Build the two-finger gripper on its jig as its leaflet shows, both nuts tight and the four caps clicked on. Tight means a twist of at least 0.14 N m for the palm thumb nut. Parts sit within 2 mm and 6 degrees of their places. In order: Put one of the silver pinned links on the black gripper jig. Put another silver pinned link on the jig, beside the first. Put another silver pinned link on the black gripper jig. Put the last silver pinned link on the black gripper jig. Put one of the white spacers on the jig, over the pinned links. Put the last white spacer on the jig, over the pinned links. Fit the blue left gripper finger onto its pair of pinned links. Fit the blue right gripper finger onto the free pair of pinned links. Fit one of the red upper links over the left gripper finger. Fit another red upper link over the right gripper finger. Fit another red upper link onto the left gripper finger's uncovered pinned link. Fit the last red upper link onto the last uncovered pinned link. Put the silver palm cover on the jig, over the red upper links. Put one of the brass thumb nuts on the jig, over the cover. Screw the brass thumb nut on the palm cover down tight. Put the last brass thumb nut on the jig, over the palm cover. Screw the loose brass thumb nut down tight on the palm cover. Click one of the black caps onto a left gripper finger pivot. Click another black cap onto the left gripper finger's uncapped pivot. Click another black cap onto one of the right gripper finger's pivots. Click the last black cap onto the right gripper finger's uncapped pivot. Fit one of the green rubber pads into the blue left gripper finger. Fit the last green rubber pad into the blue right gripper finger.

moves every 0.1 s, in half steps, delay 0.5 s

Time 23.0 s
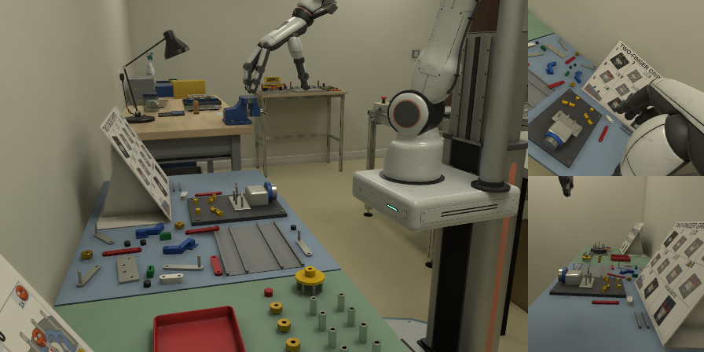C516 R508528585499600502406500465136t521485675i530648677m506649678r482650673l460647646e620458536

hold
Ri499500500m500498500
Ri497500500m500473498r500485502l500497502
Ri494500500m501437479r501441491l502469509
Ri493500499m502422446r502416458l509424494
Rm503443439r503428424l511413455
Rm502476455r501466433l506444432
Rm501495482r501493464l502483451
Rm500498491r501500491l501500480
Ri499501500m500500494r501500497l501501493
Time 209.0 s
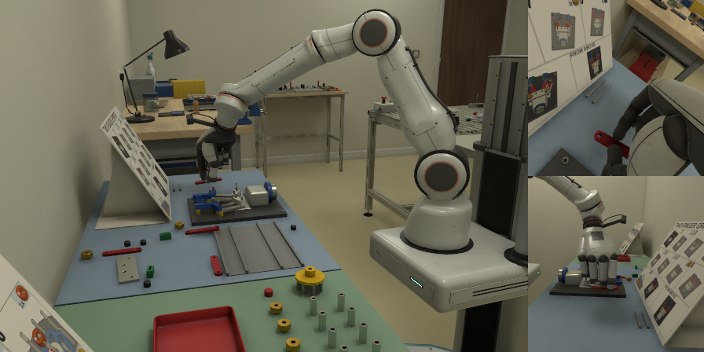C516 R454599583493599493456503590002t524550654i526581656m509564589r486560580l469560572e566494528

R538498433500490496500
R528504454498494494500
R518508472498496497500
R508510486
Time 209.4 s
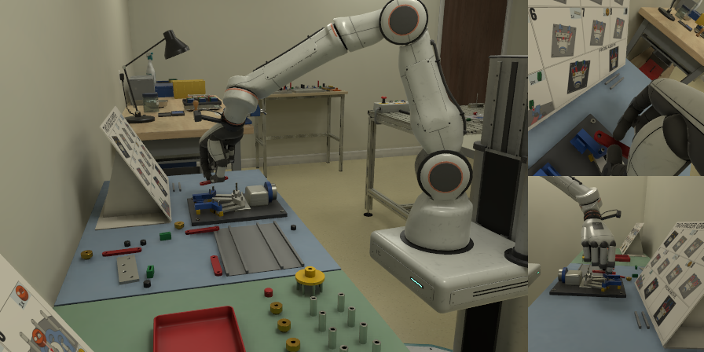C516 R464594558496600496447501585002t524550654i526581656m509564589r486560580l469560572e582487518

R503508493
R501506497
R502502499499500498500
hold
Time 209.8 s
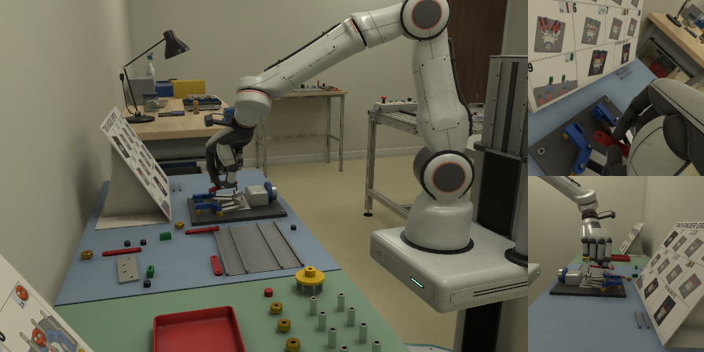C516 R469594547498600497444502582002t524550654i526581656m509564588r486560580l469560572e587486515

hold
R501504502500498500500
R503510501
R503508501
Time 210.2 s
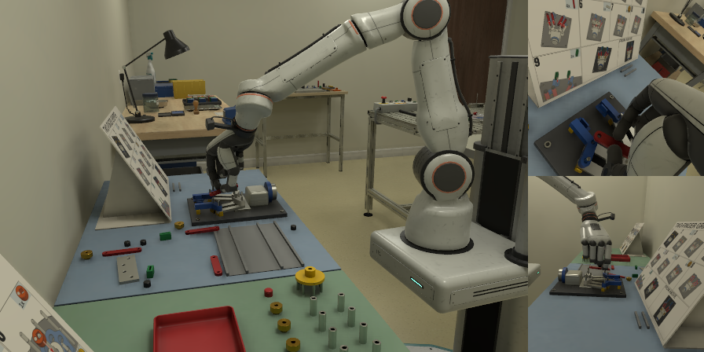C516 R470596546499600496443503582002t524550654i526581656m509564588r486560580l469560572e588486515

R502502499501500502500
hold
hold
R500500500
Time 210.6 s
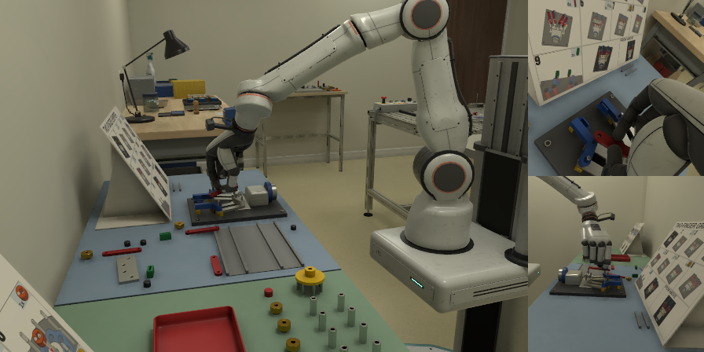C516 R470597546500600496442503582002t524550654i526581656m509564588r486560580l469560572e587486515

R501502502500502500500
R501506502
R500510500
hold
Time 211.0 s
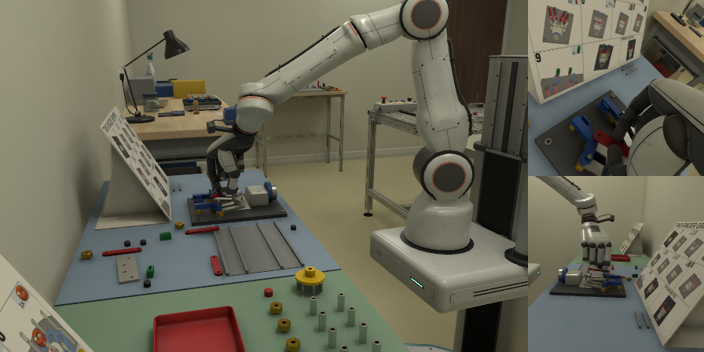C516 R470597546499600496442502582002t524550654i526581656m509564588r486560580l469560572e587486515

hold
hold
R503498501501502502500
R504500500502502503500
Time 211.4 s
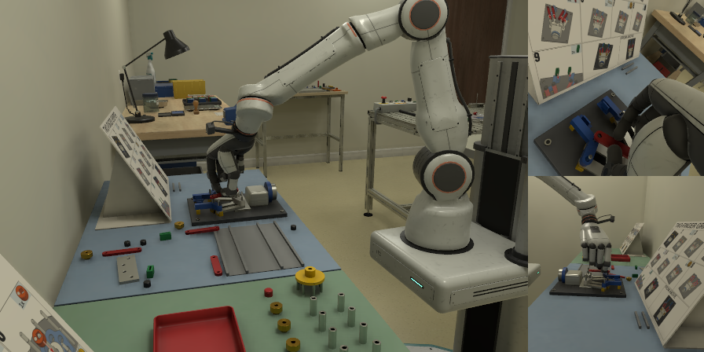C516 R470598546499600496443502582002t524550654i526581656m509564588r486560580l469560572e587486515

R502500499502500503500
R503502501499498503500
R503500501498498504500
R503500501496502505500
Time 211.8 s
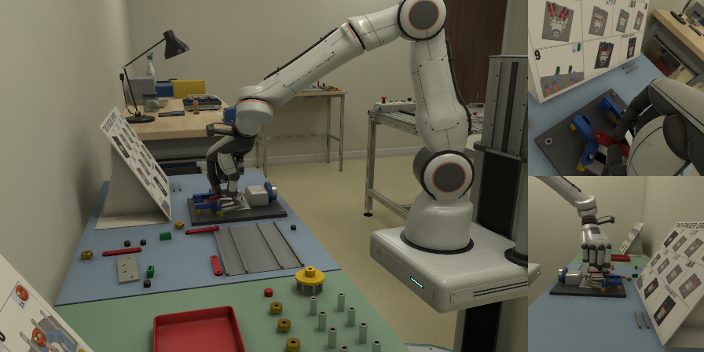C516 R470599546498600497443502582002t524550654i526581656m509564588r486560580l469560572e586486515

R503502501
hold
R501502502
hold
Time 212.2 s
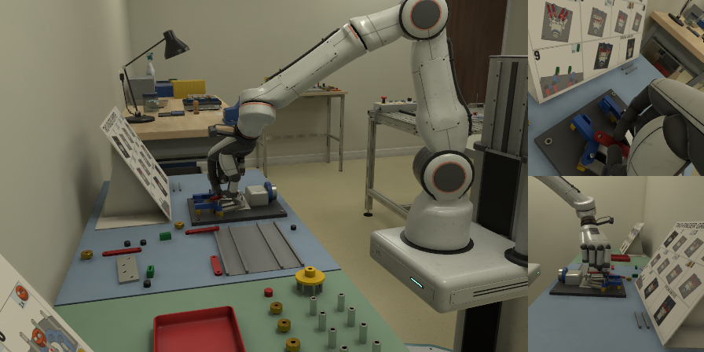C516 R470600546496600497443500582002t524550654i526581656m509564588r486560580l469560572e587486515

hold
hold
R503504501495500508500
R506508501494500513500
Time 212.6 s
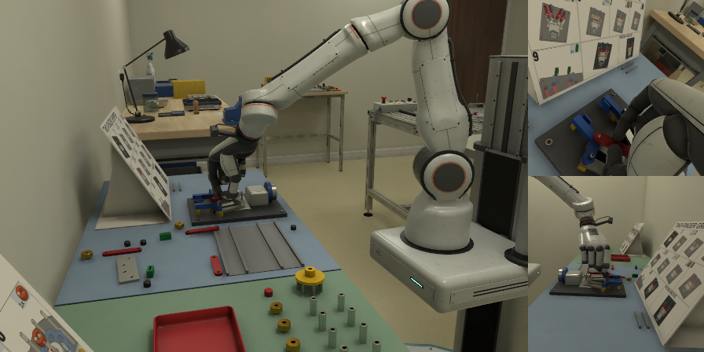C516 R470600546495600495444501583001t524550654i526581656m509564588r486560580l469560572e587486515

R503506501496500509500
R503506501
hold
hold
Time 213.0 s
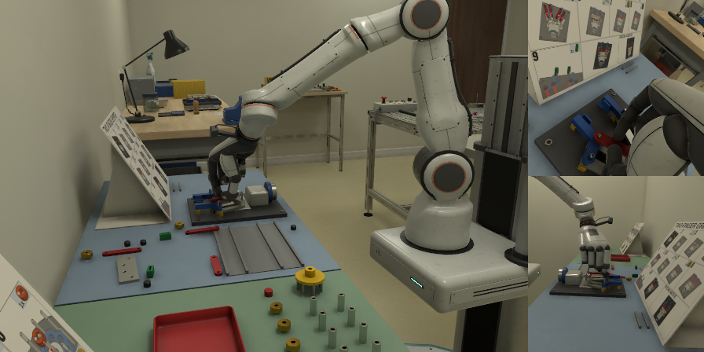C516 R470600546494600495444501583002t524550654i526581656m509564588r486560580l469560572e587486515

R500502500500500500500t501504498i501496498
Rt499500500i500499500
Rt500499500i500501500
Rt500498500i500502500
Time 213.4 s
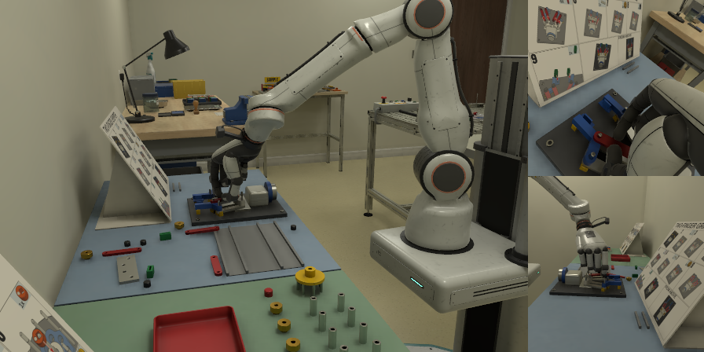C516 R470602546488599492444500583002t525550654i526581656m509564588r486560580l469560572e589485515

Rt500497500i499503500
hold
Rt500499500i499503500m500499503r500499502l500499502
Rt500501500i500502500m500498509r500499505l501498505
R502490499m500498512r500498505l502496506
R502476499m499498510r500498509l500499505
R494462494m499500503l500500505
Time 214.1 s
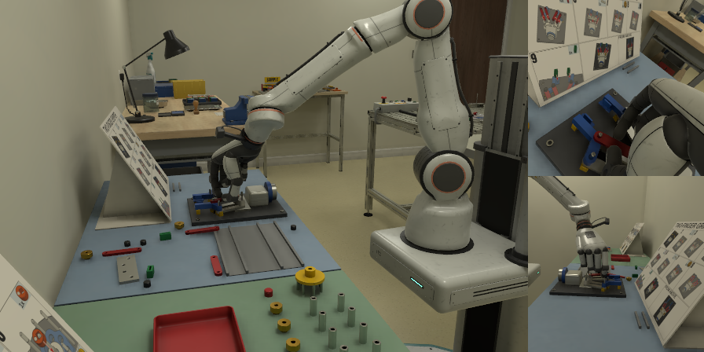C516 R470602546488599492444500583004t525548654i526583656m509564588r486560580l469560572e589485515

R481450486500504500500m500500503r500499506l500500504
R462456467500506500500m500500503r500500503
R440480446502510499500m500500503r500500503l501500502
R423502428501512497500m500501503l501500502
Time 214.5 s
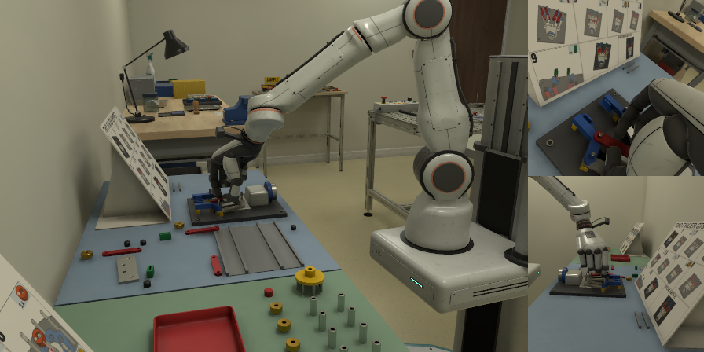C516 R470601546488599492444500583005t524547654i525586656m509562599r486558585l470556577e590485515

R420510418501512497500
R426508414502512499500
R431508411500512500500l500499501
R434510412500510500500
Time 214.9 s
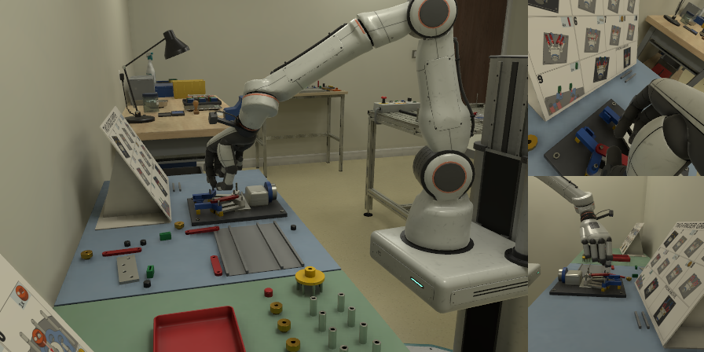C516 R464592541488599493447499585005t524548654i525586656m509561603r486557592l469556582e586486514

R433510410500510500500
R435512406499510498500
R438514407499510498500
R439512411498510501500
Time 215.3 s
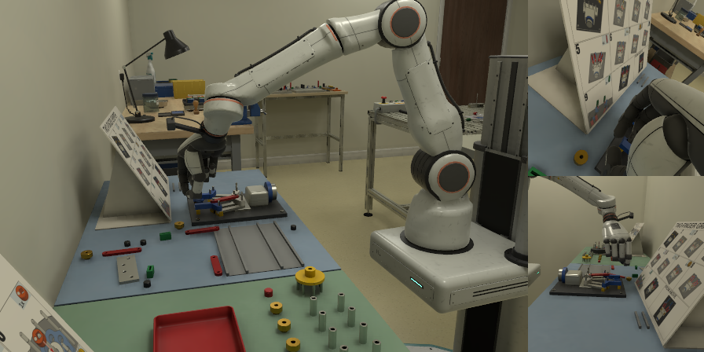C516 R447594523489599496456499590005t524548654i525586656m509562605r486557594l470556584e567493508

R440508420498508501500
R442510435498504501500
R449516457498502501500
R463518476
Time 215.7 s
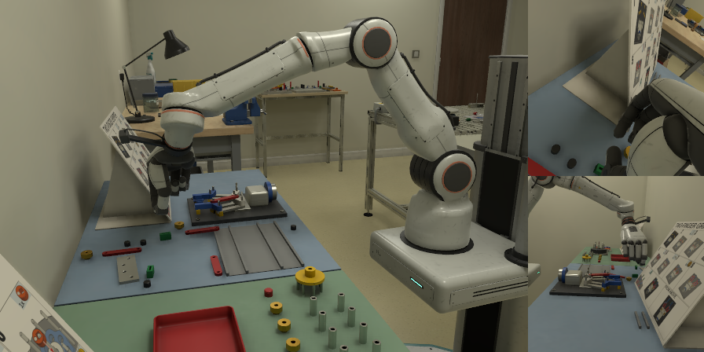C516 R433596502491600497464500593005t524548654i525586656m509562605r486557594l470555584e550505498

R481514493499500503500
R496508500
hold
R501498502
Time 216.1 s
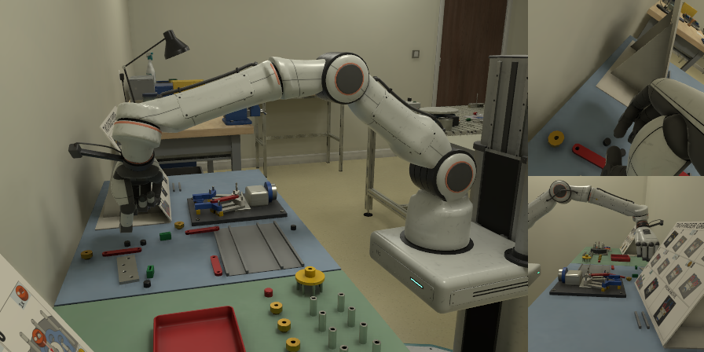C516 R419599486491600498470500595005t524548654i525586656m509562605r486557594l470555584e536523489

hold
hold
hold
hold
